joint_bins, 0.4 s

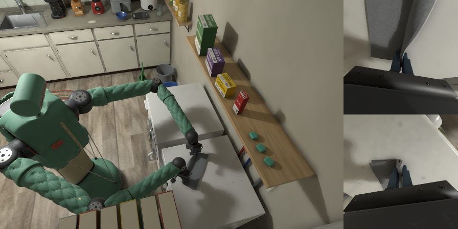R joints 84 -2 -99 67 -106 73 -22, 876 273 18, 26 3 -97, -96 -9 -26, 11. L joints 74 62 -83 93 72 -71 -51, 855 489 17, 26 3 -97, -96 -9 -26, 7. Torso joints 672. Camera 1009 -177 1330, -30 53 -79, 86 51 2

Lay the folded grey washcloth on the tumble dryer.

135 127 133 122 134 130 111 11 136 126 134 125 133 115 133 9 128
